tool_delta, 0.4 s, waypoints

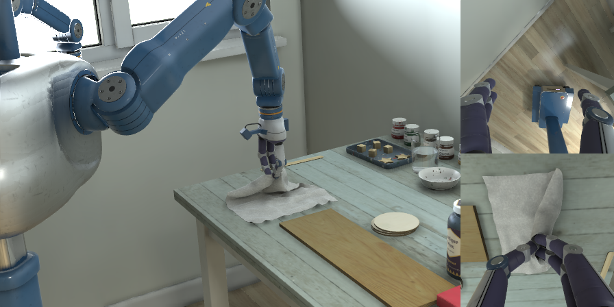R 59 678 1713, -1 100 1, -45 -2 89, 0, tips 0 -8 146, 12 4 147, -12 3 147. L -484 572 2031, 0 100 0, 95 0 -31, 126, tips 0 75 145, 12 -74 147, -12 -74 147. Camera 759, -3 34 94, 100 8 0

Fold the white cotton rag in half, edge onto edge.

R499463537501500500500t500521488i500484491m500481490 L500500500500500500500
